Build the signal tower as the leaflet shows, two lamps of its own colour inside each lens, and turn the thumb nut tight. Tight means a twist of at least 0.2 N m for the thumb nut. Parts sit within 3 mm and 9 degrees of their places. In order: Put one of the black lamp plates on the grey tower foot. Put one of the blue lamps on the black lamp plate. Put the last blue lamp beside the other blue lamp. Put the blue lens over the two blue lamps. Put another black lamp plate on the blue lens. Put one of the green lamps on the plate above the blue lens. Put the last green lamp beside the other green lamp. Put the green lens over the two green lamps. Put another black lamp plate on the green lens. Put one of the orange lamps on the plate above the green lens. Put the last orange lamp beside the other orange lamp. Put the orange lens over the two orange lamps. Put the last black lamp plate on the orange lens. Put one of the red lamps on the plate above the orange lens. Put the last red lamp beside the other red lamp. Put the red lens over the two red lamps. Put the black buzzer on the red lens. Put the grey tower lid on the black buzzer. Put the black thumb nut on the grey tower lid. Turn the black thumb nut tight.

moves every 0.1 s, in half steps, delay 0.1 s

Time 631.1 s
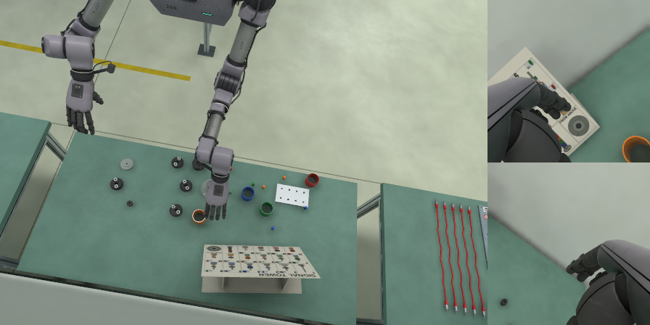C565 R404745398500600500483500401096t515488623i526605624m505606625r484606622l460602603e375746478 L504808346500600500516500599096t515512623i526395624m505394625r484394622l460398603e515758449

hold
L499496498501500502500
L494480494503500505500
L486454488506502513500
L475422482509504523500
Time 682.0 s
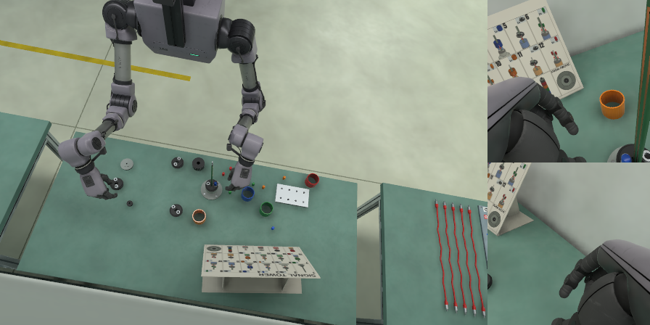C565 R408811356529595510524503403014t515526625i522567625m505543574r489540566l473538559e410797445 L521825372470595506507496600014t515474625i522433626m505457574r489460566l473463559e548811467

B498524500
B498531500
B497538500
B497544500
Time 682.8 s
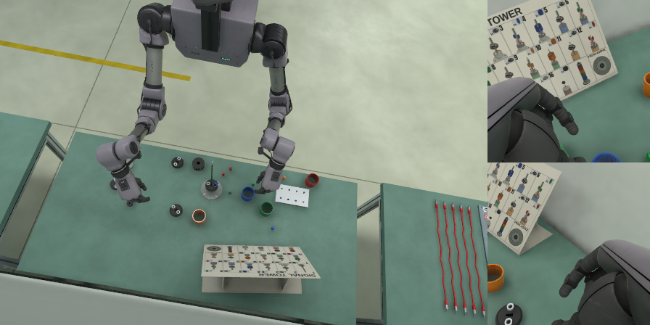C565 R441811353529595510524503403015t515526625i522567625m505543574r489540566l473538559e440797442 L555825369470595506506496600014t515474625i522433626m505457574r489460566l473463559e578811464

B495568500
B495570500
B494571500
B494572500
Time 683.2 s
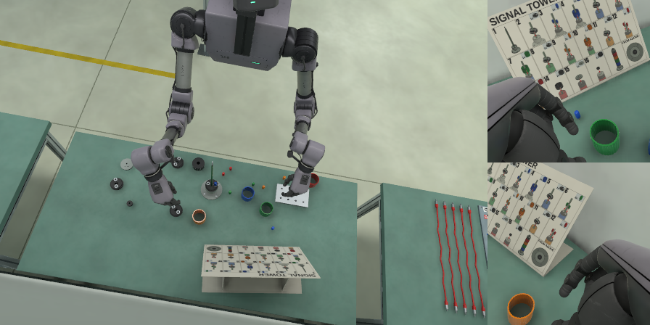C565 R471811351529595510524502403015t515526625i522567625m505543574r489540566l473538559e469797440 L585824366470595505506496600014t515474625i522433626m505457574r489460566l473463559e607811462

B495571501
B495570501
B495567500
B495563500
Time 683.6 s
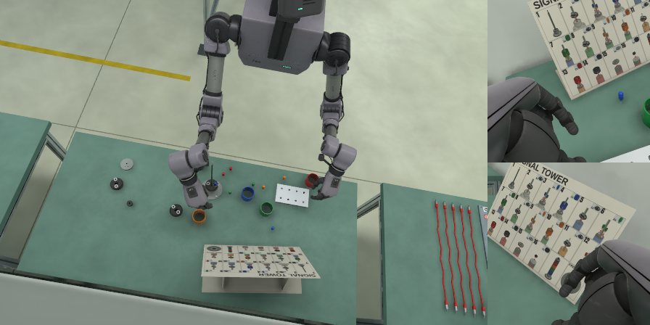C565 R506811348529595510524502403015t515526625i522567625m505543574r489540566l473538559e507797436 L619824363470595505506496600014t515474625i522433626m505457574r489460566l473463559e644811459

B495561500
B496556500
B496548500
B497543501
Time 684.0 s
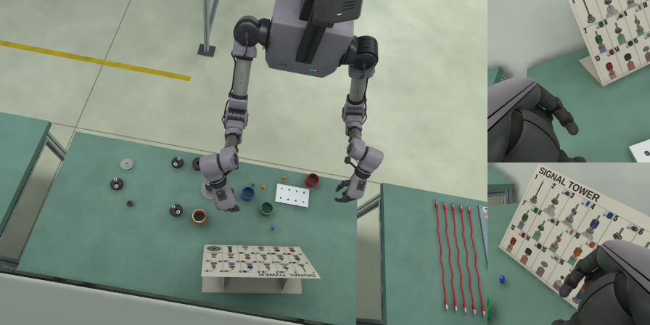C565 R530811346529595510524502403015t515526625i522567625m505543574r489540566l473538559e531797434 L643824361470595505506496600014t515474625i522433626m505457574r489460566l473463559e669811457

B497536501
B498529500
B498521500
B499513500
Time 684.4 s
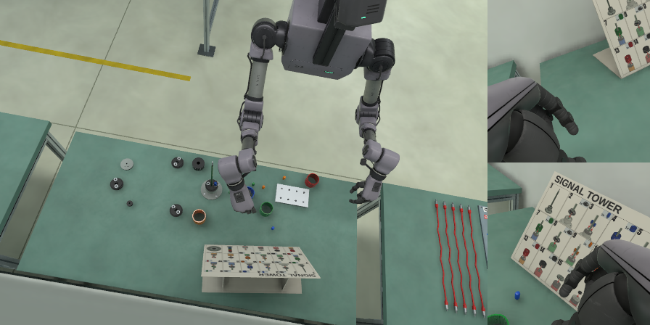C565 R543811345529595510524502403015t515526625i522567625m505543574r489540566l473538559e544797433 L657824360470595505506496600014t515474625i522433626m505457574r489460566l473463559e682811456

hold
hold
hold
hold
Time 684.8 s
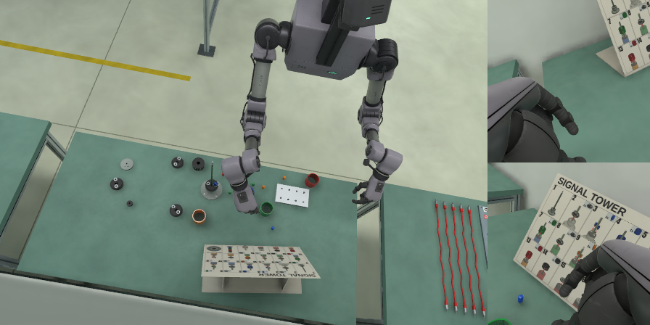C565 R544811344529595510524503403015t515526625i522567625m505543574r489540566l473538559e545797433 L657824360470595505506496600014t515474625i522433626m505457574r489460566l473463559e683811456

hold
R509514492
R517532482
R529556471
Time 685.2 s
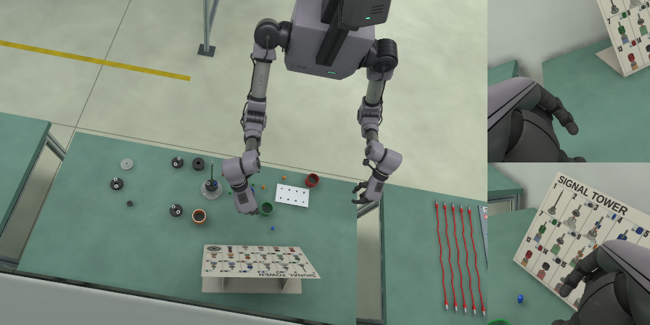C565 R546814343529595510524503403015t515526625i522567625m505543574r489540566l473538559e547796433 L657824360470595505506496600014t515474625i522433626m505457574r489460566l473463559e683811456

R538574463
R546584456
R546588453
R545586454
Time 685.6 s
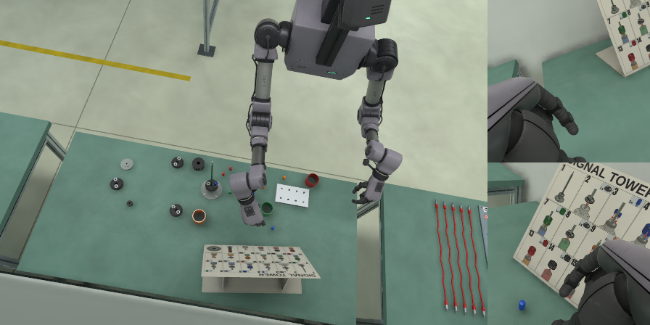C565 R555831334529595511525503403015t515526625i522567625m505543574r489540566l473538559e553794429 L658824360470595505506496600014t515474625i522433626m505457574r489460566l473463559e683811456

R544584457
R534564468497502499500
R524542478
R512520488
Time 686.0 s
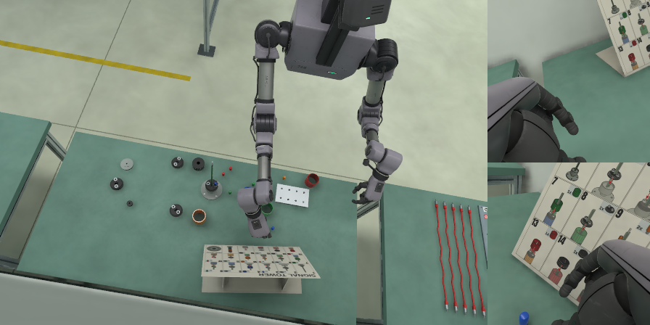C565 R562845327530595510524503403015t515526625i522567625m505543574r489540566l473538559e555788423 L657824360470595505506496600014t515474625i522433626m505457574r489460566l473463559e683811456

R502506496
hold
hold
hold
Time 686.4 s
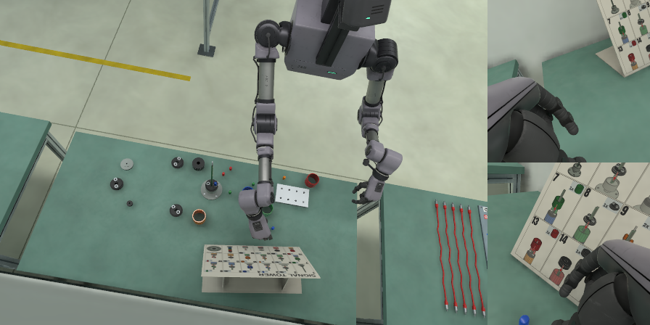C565 R562846326529595509524502403015t515526625i522567625m505543574r489540566l473538559e555788423 L657824360470595505506496600014t515474625i522433626m505457574r489460566l473463559e683811456

hold
R499500498
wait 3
R511510507
R523520514
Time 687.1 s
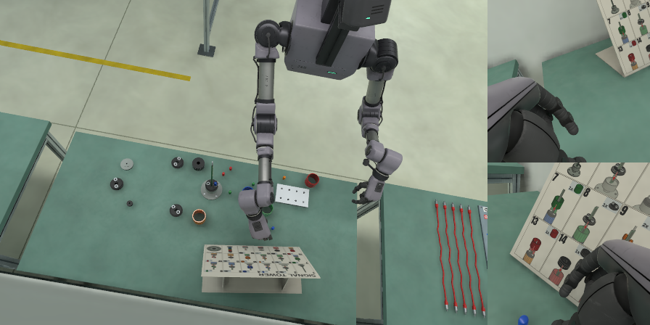C565 R562846326529595509524502403015t515526625i522567625m505543574r489540566l473538559e556788423 L657824360470595505506496600014t515474625i522433626m505457574r489460566l473463559e683811456

R537536522
R543548525
R533546520
R516536511
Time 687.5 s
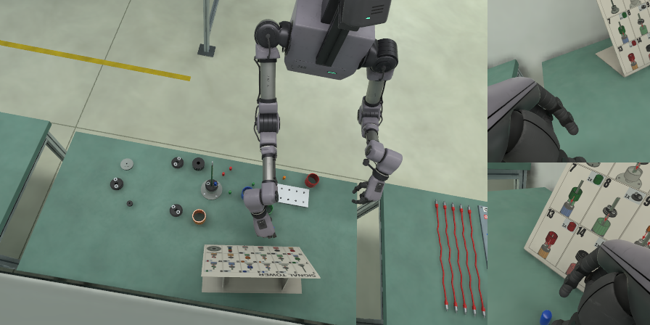C565 R569853330529595509524502403015t515526625i522567625m505543574r489540566l473538559e560791427 L657824360470595505506496600014t515474625i522433626m505457574r489460566l473463559e683811456

R504516502
hold
hold
hold
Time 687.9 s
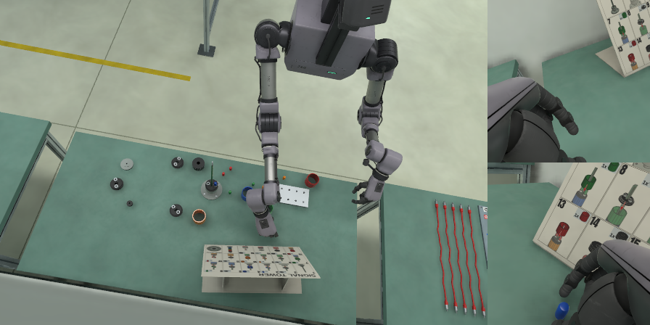C565 R571858332529595509524502403015t515526625i522567625m505543574r489540566l473538559e560791427 L657824360470595505506496600014t515474625i522433626m505457574r489460566l473463559e683811456

hold
Rt500504499i500499500
Rt500508499i499496500
Rt500506500
Ri499496500
Rt500503500i499496500
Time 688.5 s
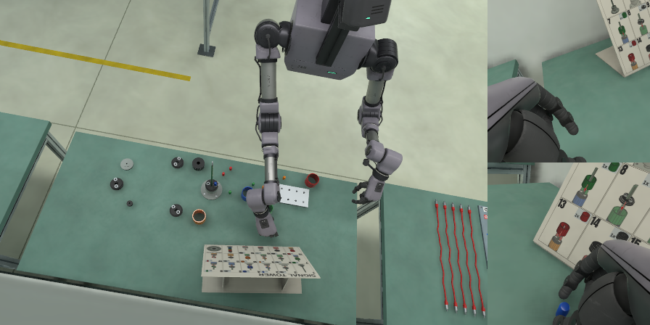C565 R571858332529595509524502403006t515532624i522564625m505543574r489540566l473538559e561791427 L657824360470595505506496600014t515474625i522433626m505457574r489460566l473463559e683811456

Rt500504500i499495500
Rt500504500i499495500
Rt500504500i499495500
Rt501502499i500497499
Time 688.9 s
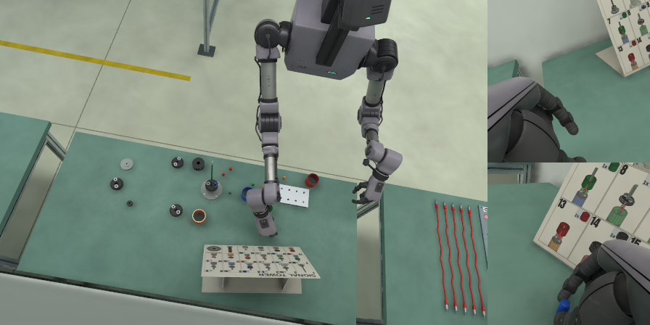C565 R571858332529595509524502403001t515535625i521559626m505543574r489540566l473538559e561791427 L657824360470595505506496600014t515474625i522433626m505457574r489460566l473463559e683811456

R500502500t501504498i500496498m500500497r500500498l500500498
R500498500t501507498i500495498r500500497
R500482500m500500497r500500497l500500497
R499462498t501506499m500500497r500500497
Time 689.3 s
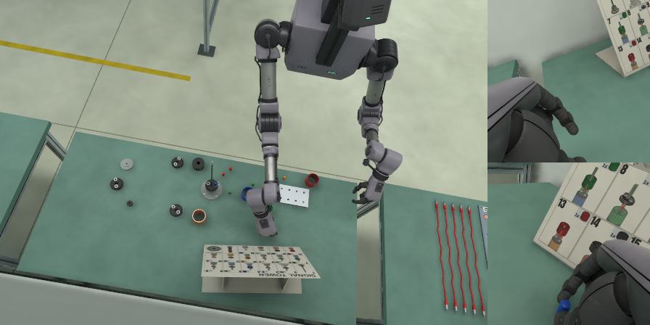C565 R571857332529595509524502403000t514536624i521558625m505543572r489540564l473538558e561792428 L657824360470595505506496600014t515474625i522433626m505457574r489460566l473463559e683811456

R488434488500502500500
R475412478i499494499m500500498r500501498l500501499
R461406467500504500500
R451408457500506500500
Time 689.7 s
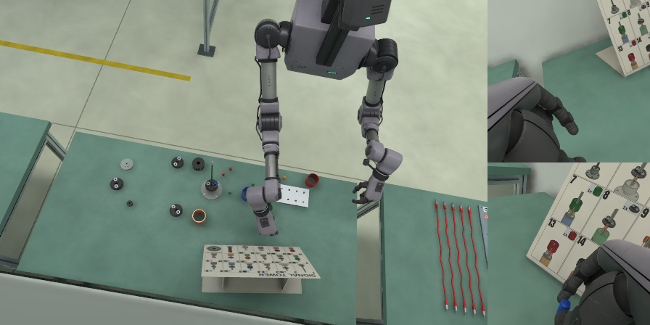C565 R568842329530595509522502403000t514536624i521558626m505543569r489541561l473538556e560790426 L658824360470595505506496600014t515474625i522433626m505457574r489460566l473463559e683811456

R450414456502506499500
R450416456503506501500
R449414454501506502500
R445414456500506500500
